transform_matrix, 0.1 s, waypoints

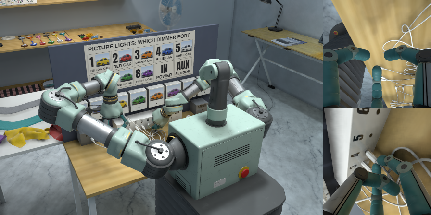R 614 -82 38, 62 18 -76, -78 21 -59, 15, tips 0 29 101, 9 4 148, -8 4 148. L 436 203 187, 0 0 -100, 98 17 0, 28, tips 0 22 132, 19 -11 133, -19 -11 132. Base. Camera -667 623 924, 76 -45 -47, -51 -86 0
right matrix: -0.057 -0.782 0.620 0.614 -0.960 0.213 0.180 -0.082 -0.273 -0.585 -0.764 0.038; gripper: 0.015; thumb: 0.000 0.029 0.101; index: 0.009 0.004 0.148; middle: -0.008 0.004 0.148
left matrix: -0.174 0.985 0.003 0.436 0.985 0.174 0.004 0.203 0.003 0.004 -1.000 0.187; gripper: 0.028; thumb: 0.000 0.022 0.132; index: 0.019 -0.011 0.133; middle: -0.019 -0.011 0.132
base: 0.000 0.000 0.000

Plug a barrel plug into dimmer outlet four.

right matrix: -0.068 -0.773 0.630 0.621 -0.959 0.224 0.172 -0.084 -0.274 -0.593 -0.757 0.038; gripper: 0.012; thumb: 0.000 0.028 0.101; index: -0.006 0.002 0.141; middle: 0.007 -0.001 0.139
left matrix: -0.168 0.986 0.002 0.437 0.986 0.167 0.005 0.204 0.004 0.003 -1.000 0.187; index: 0.020 -0.010 0.133
